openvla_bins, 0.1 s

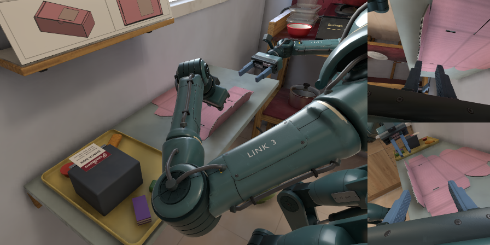R 249 -178 923, -76 58 -30, -59 -41 70, 71. L 95 -55 744, 35 27 90, -80 -40 44, 26. Base. Camera 475, -2 -82 -58

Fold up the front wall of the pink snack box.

125 123 134 127 122 125 186 131 131 122 133 126 131 61 128 128 128
